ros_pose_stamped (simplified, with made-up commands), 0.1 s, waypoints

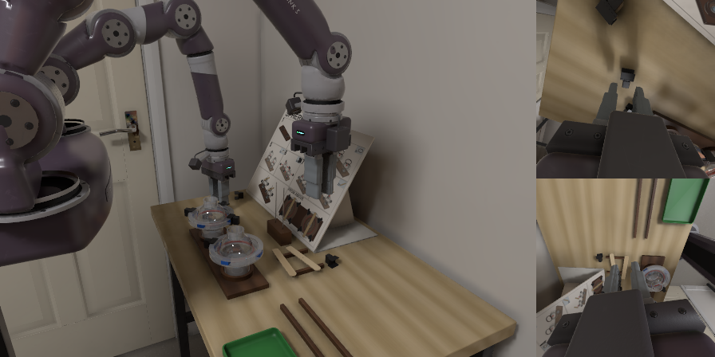R 485 -174 232, 1 0 -100, -96 -27 -1, 20. L 428 277 41, 0 0 -100, 37 -93 0, 28. Base. Camera 161 -704 483, 37 86 -35, 92 -40 -1
right_pose: {position: {x: 0.4850, y: -0.1744, z: 0.2323}, orientation: {x: -0.797, y: 0.604, z: -0.003, w: 0.002}}
right_gripper: {position: 0.0198}
left_pose: {position: {x: 0.4276, y: 0.2766, z: 0.0409}, orientation: {x: 0.982, y: 0.190, z: -0.001, w: 0.000}}
left_gripper: {position: 0.0277}
base: {forward: 0.0000, left: 0.0000, turn_left: 0.000}

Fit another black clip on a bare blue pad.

right_pose: {position: {x: 0.4850, y: -0.1742, z: 0.2323}, orientation: {x: -0.798, y: 0.602, z: 0.000, w: 0.000}}
left_pose: {position: {x: 0.4278, y: 0.2762, z: 0.0250}, orientation: {x: 0.982, y: 0.189, z: 0.000, w: -0.001}}
base: {forward: 0.0000, left: 0.0001, turn_left: 0.000}
